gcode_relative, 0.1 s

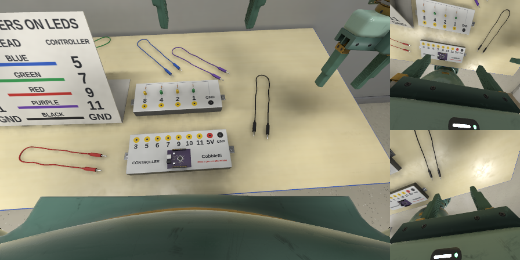R 417 -319 208, -26 3 -97, -7 -100 -1, 70. L 412 -18 344, 0 0 -100, 0 -100 0, 110. Base. Head 0 66. Camera 181 0 474, 41 0 -91, 0 -100 0

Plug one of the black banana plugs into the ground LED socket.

T1 G91 G1 X-1.1 Y9.7 Z-10.3 A0.1 B2.2 C-0.1 S62.1
